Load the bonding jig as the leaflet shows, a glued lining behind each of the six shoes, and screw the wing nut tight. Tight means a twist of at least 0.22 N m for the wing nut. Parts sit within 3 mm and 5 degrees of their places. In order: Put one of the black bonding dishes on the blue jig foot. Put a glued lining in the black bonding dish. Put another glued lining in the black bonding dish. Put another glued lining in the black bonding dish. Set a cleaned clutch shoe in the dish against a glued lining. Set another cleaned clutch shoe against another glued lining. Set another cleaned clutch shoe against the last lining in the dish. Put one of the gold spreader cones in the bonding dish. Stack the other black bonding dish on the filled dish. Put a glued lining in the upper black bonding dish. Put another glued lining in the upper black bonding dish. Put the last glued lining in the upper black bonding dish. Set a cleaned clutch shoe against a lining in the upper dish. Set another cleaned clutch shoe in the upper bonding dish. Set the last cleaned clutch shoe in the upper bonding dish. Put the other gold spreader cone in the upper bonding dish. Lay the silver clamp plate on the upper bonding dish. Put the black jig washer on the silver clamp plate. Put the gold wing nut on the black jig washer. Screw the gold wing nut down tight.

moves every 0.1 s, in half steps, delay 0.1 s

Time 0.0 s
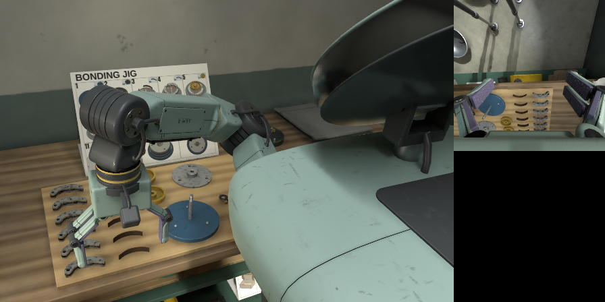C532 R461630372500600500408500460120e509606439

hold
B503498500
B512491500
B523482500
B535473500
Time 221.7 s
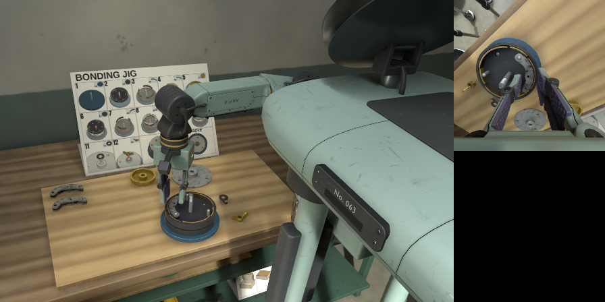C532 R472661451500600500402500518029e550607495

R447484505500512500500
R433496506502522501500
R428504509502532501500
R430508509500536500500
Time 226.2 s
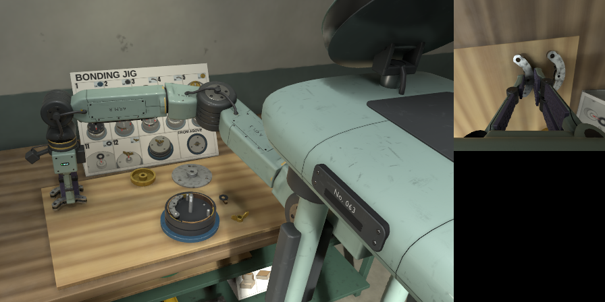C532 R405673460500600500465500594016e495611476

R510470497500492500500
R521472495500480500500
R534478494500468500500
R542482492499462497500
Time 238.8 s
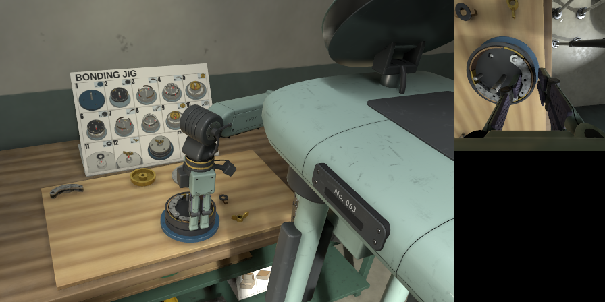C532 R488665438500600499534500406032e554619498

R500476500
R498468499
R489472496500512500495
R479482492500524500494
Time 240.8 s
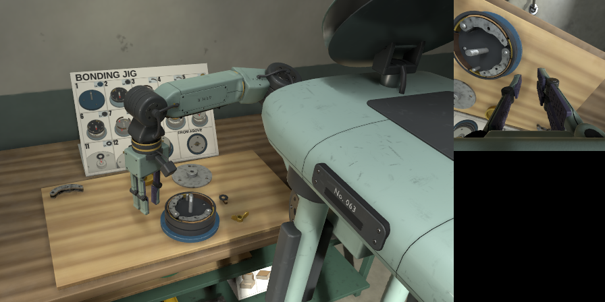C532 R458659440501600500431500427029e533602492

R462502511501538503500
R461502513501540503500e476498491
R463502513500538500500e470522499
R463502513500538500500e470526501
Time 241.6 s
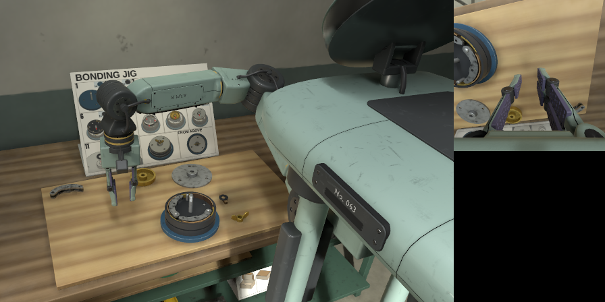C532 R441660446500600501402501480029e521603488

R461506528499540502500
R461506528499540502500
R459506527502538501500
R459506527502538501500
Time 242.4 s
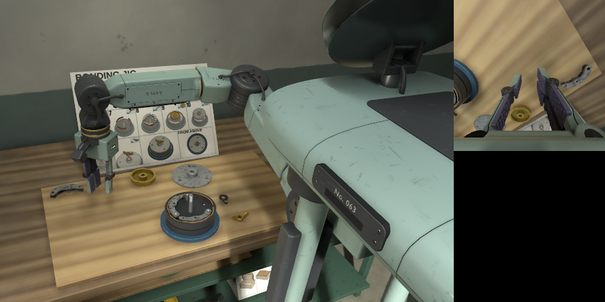C532 R425662457500600500406500535029e511603484

R460504525502540501500
R463506524502540501500
R462506526499540502500
R460506525499538502500
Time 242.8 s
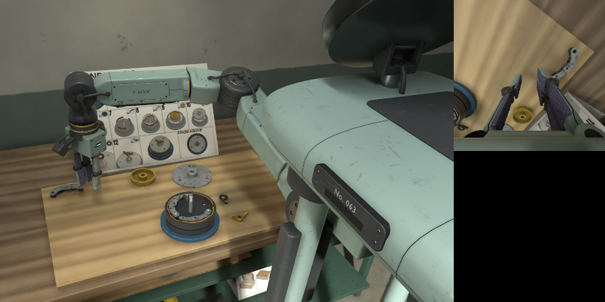C532 R417663462500600500421500561029e505604481

R462506526502538501500
R463508524502538501500
R462510526502540501500
R461514528502540501500
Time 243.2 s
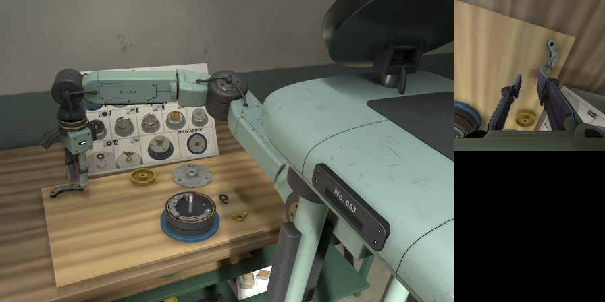C532 R410664467500600500438500578029e500605478

R461514528501538503500
R461516528501536503500
R465522519500528500500
R473530504500514500500
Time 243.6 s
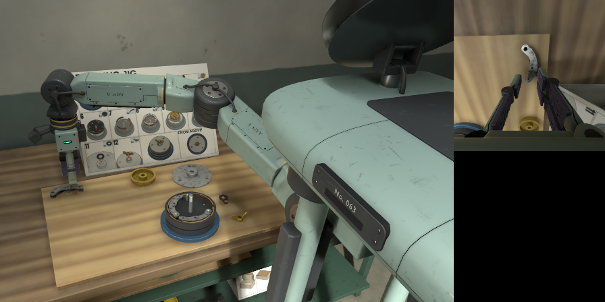C532 R402667473500600500461500592029e493609473

R484532498502506501500
R494526498
R500520500
R500516500
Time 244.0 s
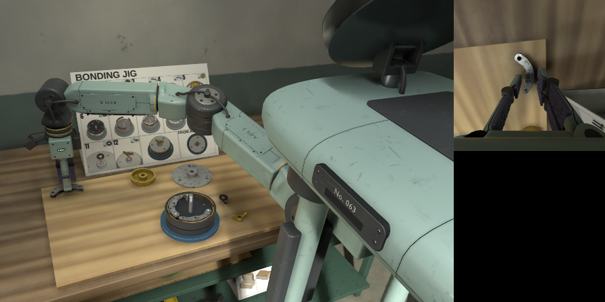C532 R399674473501600501465500594029e489613471

R500512500
R500508500
hold
hold
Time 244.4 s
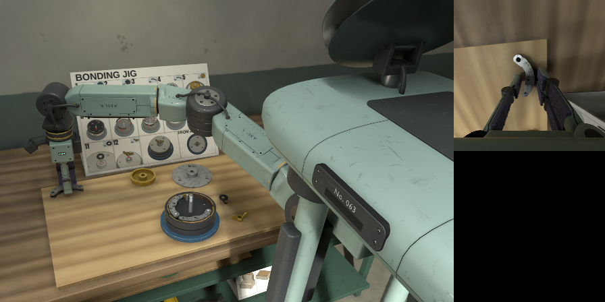C532 R399676473500600501465499594029e489613472

hold
hold
hold
R498500499500500500492
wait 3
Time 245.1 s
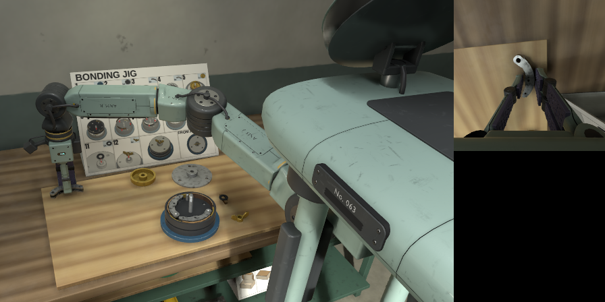C532 R399676473500600501465499594021e489614471

R500500500500500500478
hold
hold
hold
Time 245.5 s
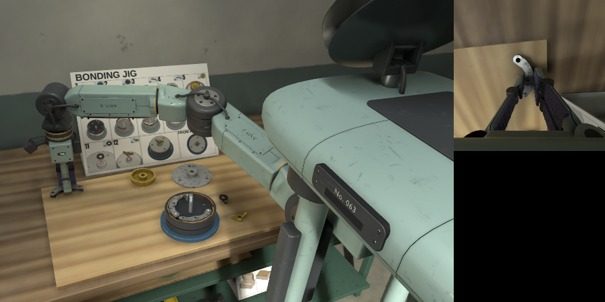C532 R399676473500600501465499594017e489614471

hold
hold
hold
hold
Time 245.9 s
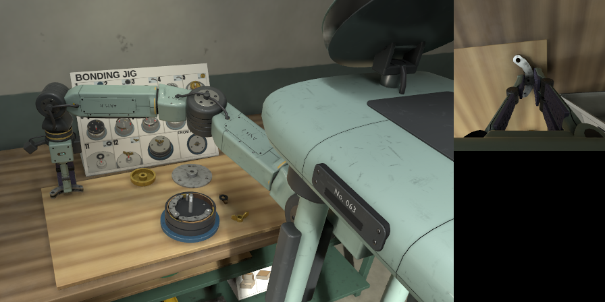C532 R399676473500600501465499594016e489614471

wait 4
R500496500
R500492500
R500484500
R502478501
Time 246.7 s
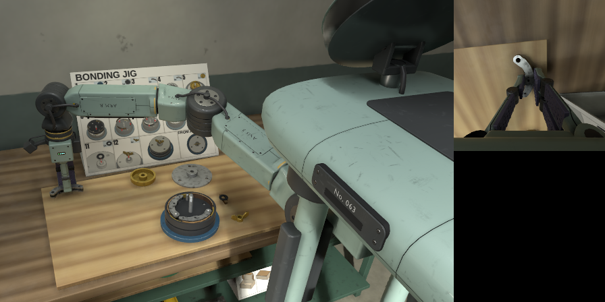C532 R399675473500600501465499594016e489613471

R507472498
R516470498500502500500
R541470494498508499500
R563472492498512499500
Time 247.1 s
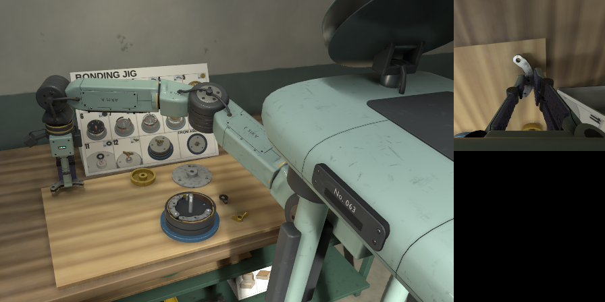C532 R401669472500600501466499594016e493609474

R576474493498514499500
R576476493498514499500
R578482494498516499500
R578488494498518499500e568494535
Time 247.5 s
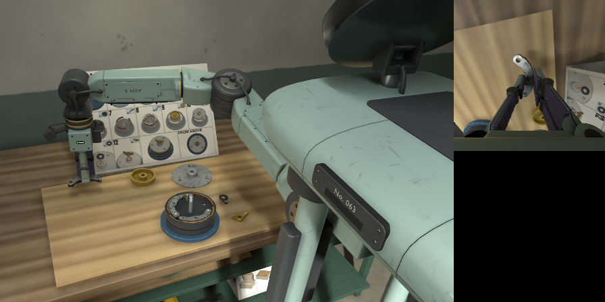C532 R416664471500600501476499597016e508602482

R579490494498520499500
R577490495499518497500e567508532
R577488495499518497500e565514532
R578490494499518497500
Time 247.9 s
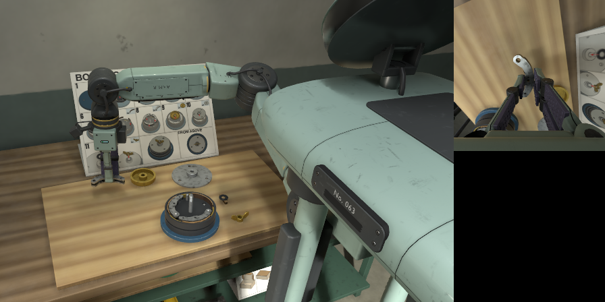C532 R431662470500600500487500599016e520602487

R579490494498518499500
R579488496498518499500
R581490497499520497500e575496512
R581490497499520497500e571518515
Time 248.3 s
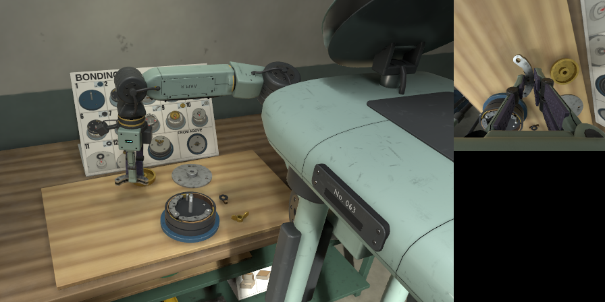C532 R449660469500600500502500600016e538601492

R581490497500520500500
R581490495500522500500e575504505
R580494492499528497500
R578500492499536497500
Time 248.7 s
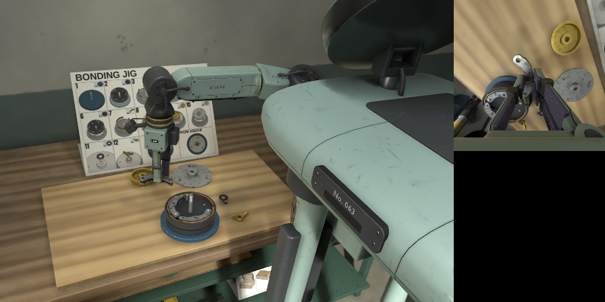C532 R466658468500600501517499598016e555602493

R575502490498538499500
R574500486498540499500
R568498479498540499500e563496486
R558500471499538497500e546518496
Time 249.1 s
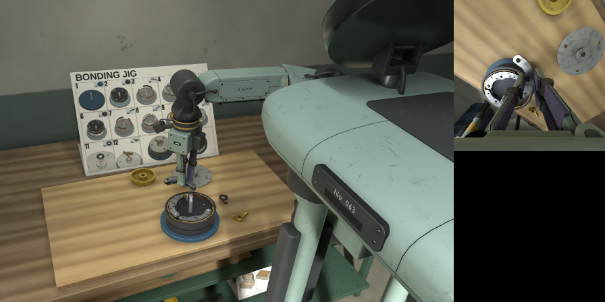C532 R481658465500600500543500590016e570600491

R546502464501538498500
R536504462500536500500e524498492
R521506474498522499500
R508510490498508499500
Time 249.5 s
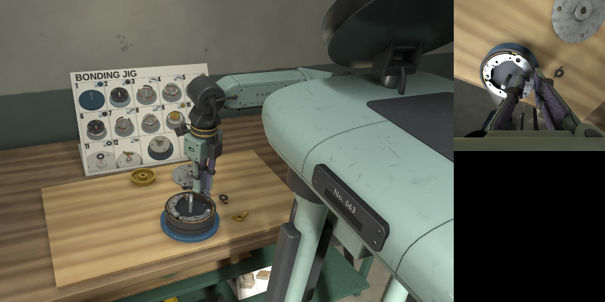C532 R490659458500600500565500576016e575601490

R500510500
R499506502
hold
R500500500
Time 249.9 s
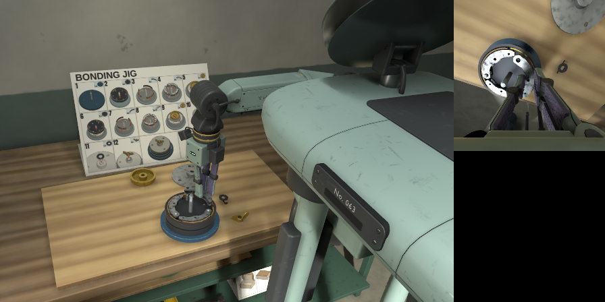C532 R491661458501600500566500575016e575602490

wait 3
R500500500
hold
R498502499
R499502497502500501500
R501502498
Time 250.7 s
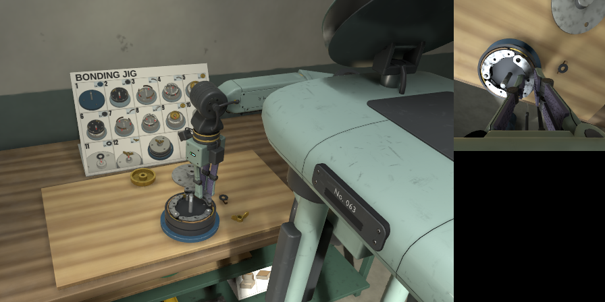C532 R490661458500600500566500575016e575602490

R500504500
hold
R500504500
hold
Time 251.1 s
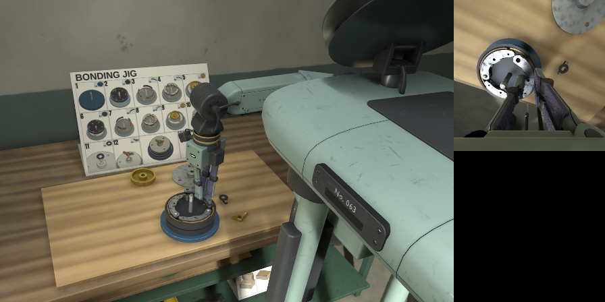C532 R491662458500600501566499575016e575602490

R500504500
hold
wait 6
R500500500
R500502500
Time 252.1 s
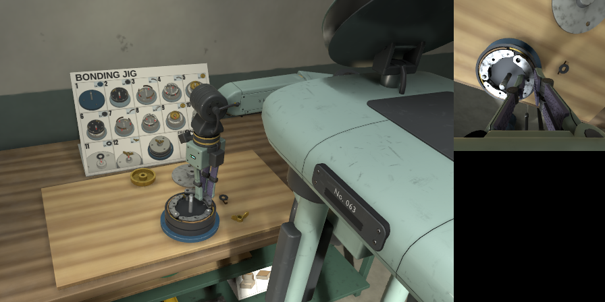C532 R491662458500600501566499575016e575602490

R500504500
R500504500498498499500
R500504500
R500504500500496500500
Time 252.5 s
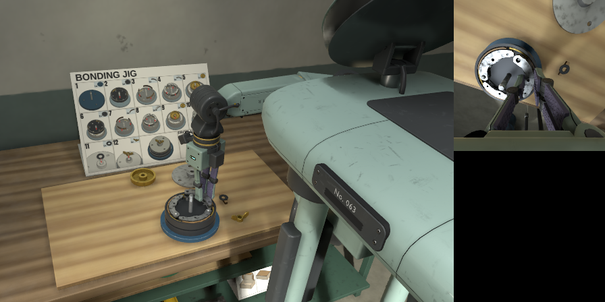C532 R491663458501600500565500576016e575603490

R500504500
R500504500
R500502500500498500500
R500502500
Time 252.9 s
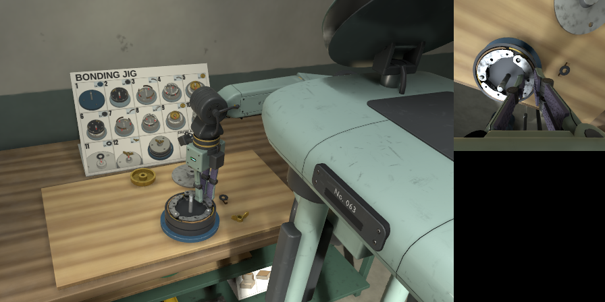C532 R491664458500600500564499577016e575603490

R500500500
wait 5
R500500500
hold
R500500500500500500514
R500500500500500500505
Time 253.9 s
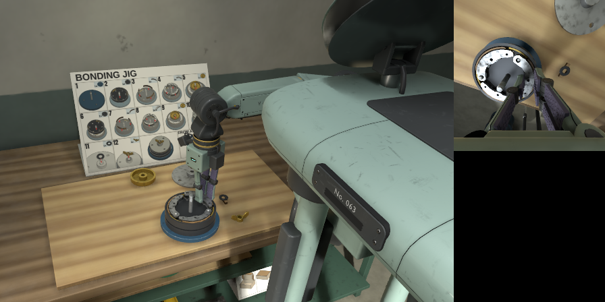C532 R491665458500600500564499577017e575603490

hold
hold
R502500501500500500504
hold
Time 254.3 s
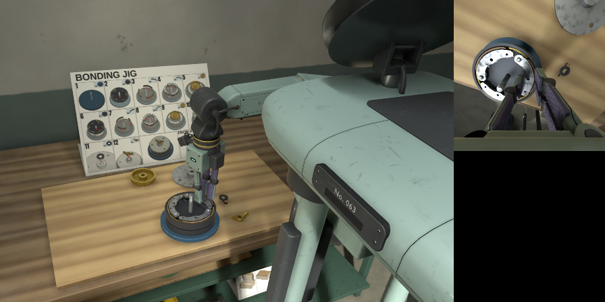C532 R491665458500600500564499577022e575603490

hold
hold
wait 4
R500496500
R500492500
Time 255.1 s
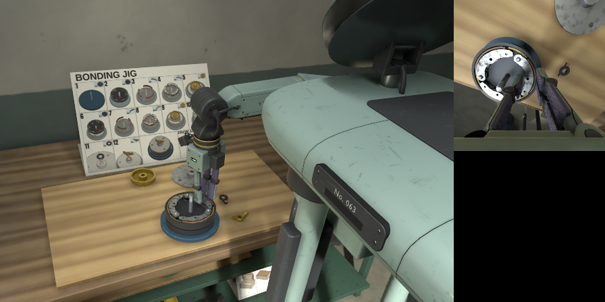C532 R491664458500600500564499577026e575603490

R500486500
R497480501
R492476505
R484474513500500500505
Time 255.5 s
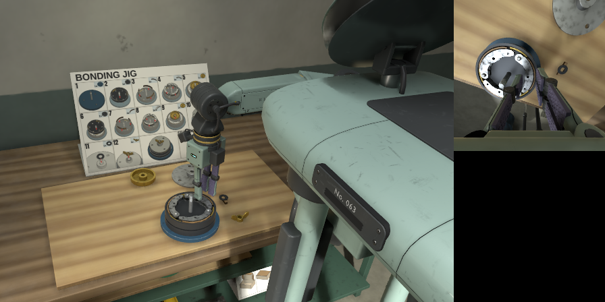C532 R490660459500600501564499577026e575602490

R470480527
R455488538500498500512
R444498545500494500500
R441504546500488500522
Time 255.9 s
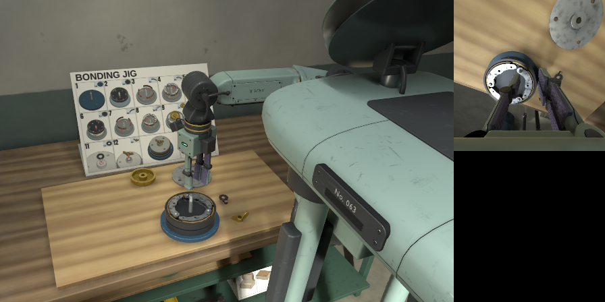C532 R482658466501600500562500578038e568601491

R438512549500482500500
R438518549499478502532
R434522548501476503500
R433522547501476503526
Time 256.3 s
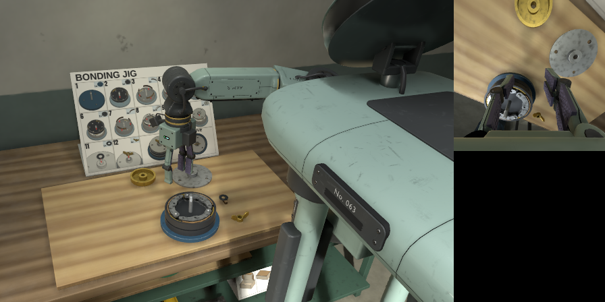C532 R469661476500600499550500586065e557605494

R436522544502482501500
R438522545502488501512e444526506
R437524546
R439526547
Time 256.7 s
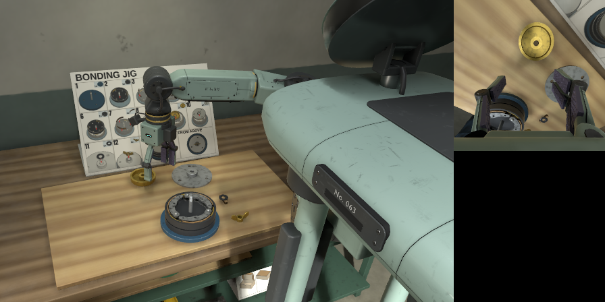C532 R456665485501600499542500591086e545610495

R446530541
R458534531
R474534518
R488530508501500503505
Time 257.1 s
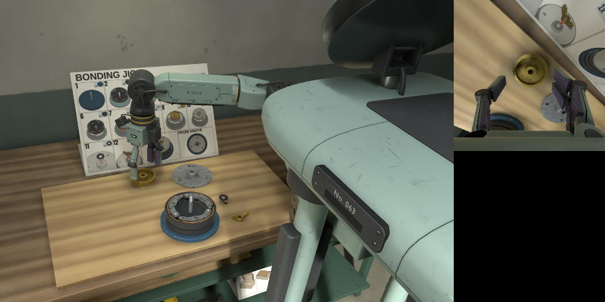C532 R447672492501600500542500591086e537614495

R496524500
R500520500
R500514500
R501508503500500500497
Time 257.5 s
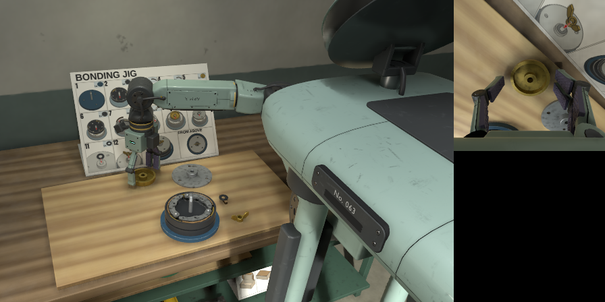C532 R446676492500600500542500591091e537616496

hold
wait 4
R500500500500500500492
R501500498
hold
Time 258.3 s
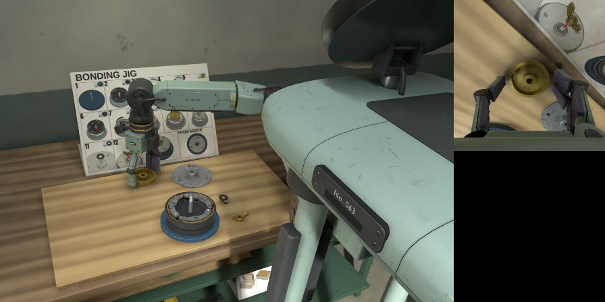C532 R446677492500600500542500591088e537616496

hold
hold
hold
hold
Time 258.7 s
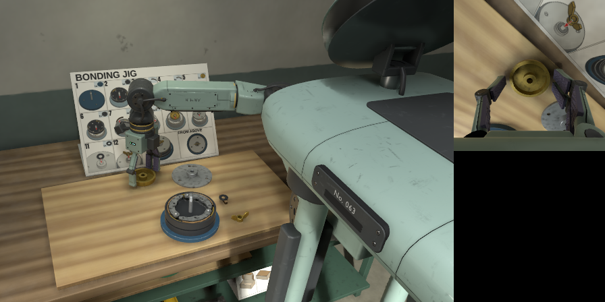C532 R446677492500600500542500591080e537616496

hold
R500502500500500500482
hold
hold
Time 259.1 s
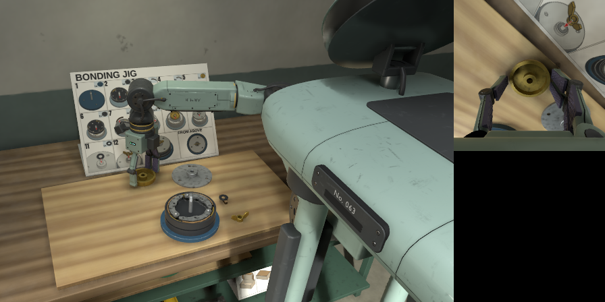C532 R446677492500600500542500591074e537616496

hold
hold
hold
hold
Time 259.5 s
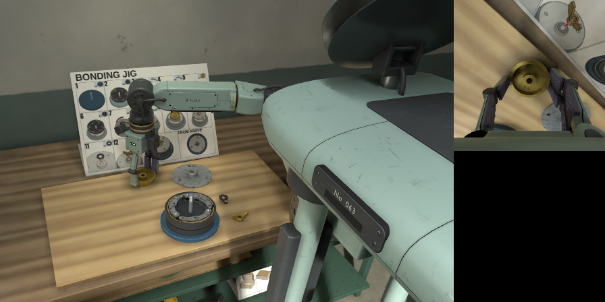C532 R446677492500600500542500591071e537616496

hold
hold
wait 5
R500490500
R501480498
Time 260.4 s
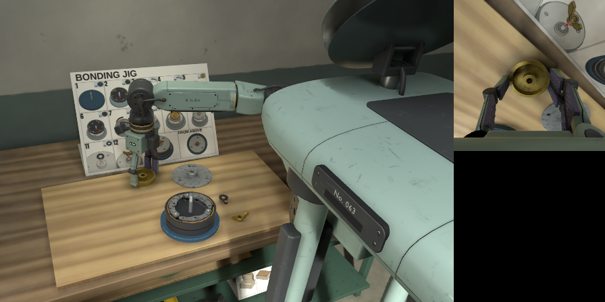C532 R446677492500600500542500591071e537616496

R504460495
R511444487
R523434473
R536432458
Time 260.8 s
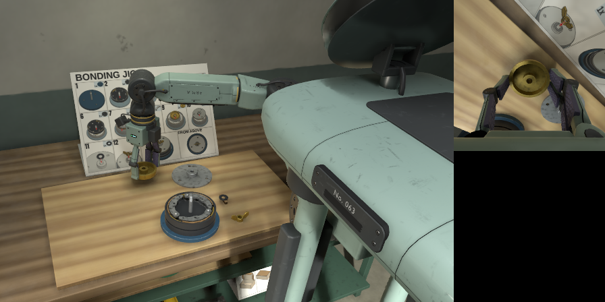C532 R448668490500600500542500591071e538613495

R545438449
R551446445
R556458438
R561466431
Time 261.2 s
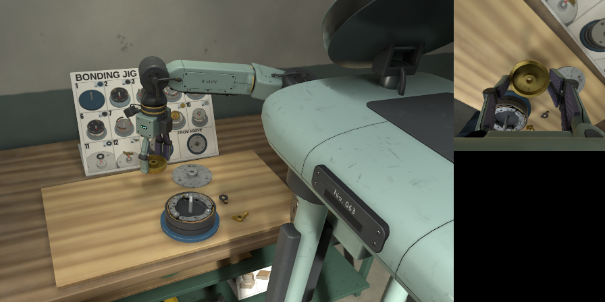C532 R459655478499600500542500591071e548604494

R562474428
R560482429
R560490427e536494497
R563496426
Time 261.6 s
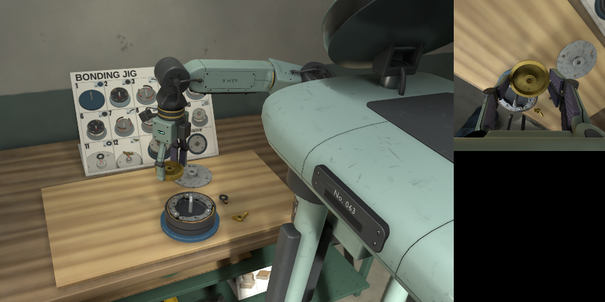C532 R470652465499600501542500591071e555600492

R564500428
R556502438
R538506457
R519510477
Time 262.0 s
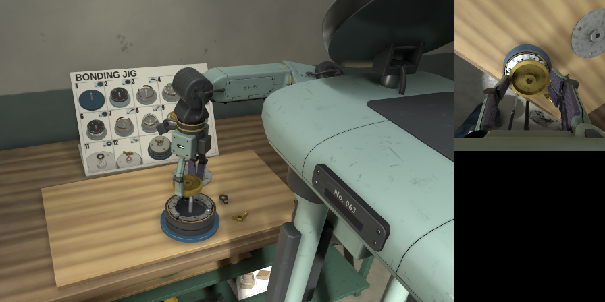C532 R483652450500600501542500591071e563599491

R505510491
R501508496
hold
hold
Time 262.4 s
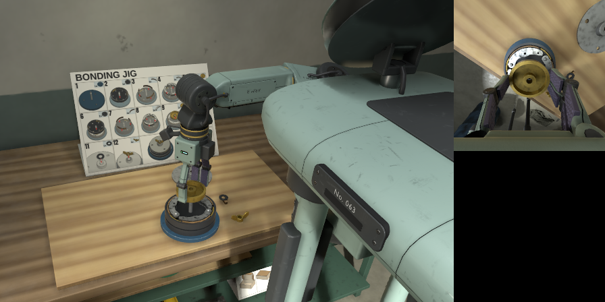C532 R484654449500600500542500591071e563600491

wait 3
R502498501
hold
R502500501
R499502502
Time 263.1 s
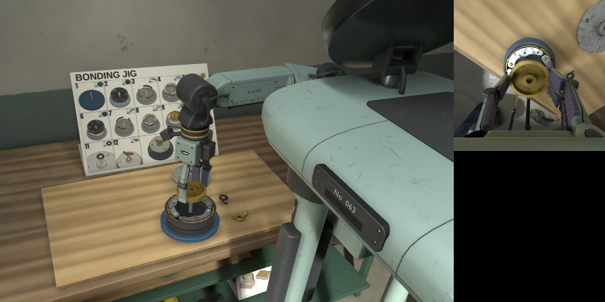C532 R484654449500600500542500591071e564600491

R499504502
R501504503
R502506501
R502506501
